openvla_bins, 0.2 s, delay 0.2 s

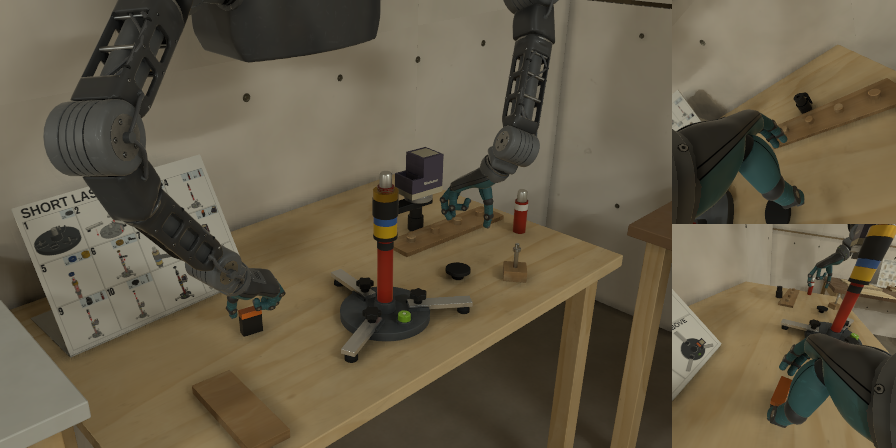R -168 163 1424, -21 67 71, 84 -25 48, 57, tips 15 11 124, 24 83 125, 6 83 126, -10 40 65. L 303 -14 1651, 2 91 42, 80 24 -55, 74, tips 15 -2 125, 24 -92 126, 6 -92 125, -10 -40 66. Base. Camera 805, -2 -91 -42

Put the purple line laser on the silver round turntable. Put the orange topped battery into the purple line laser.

129 136 131 131 131 131 153 128 128 128 128 128 128 128 128 128 128 128 128 128 128 128 128 128 128 198 128 128 128 128 128 128 128 128 128 128 128 128 128 128 128
